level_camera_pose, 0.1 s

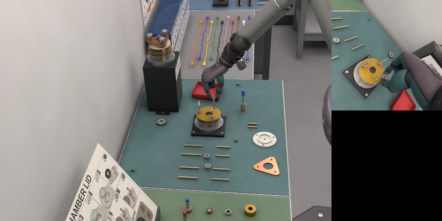R 96 1050 1484, 0 100 0, -99 0 -17, 2, tips 16 34 124, 16 57 126, 7 45 63, -10 43 56, -22 42 51. Base. Camera 1180, -5 60 80, 100 8 0
R524763621500600500401500483002t500500500i500500500m500500500r500500500l500500500 B500500500

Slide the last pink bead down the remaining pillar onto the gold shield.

R524764621500600500401500483000t501510497i502490497l501499501
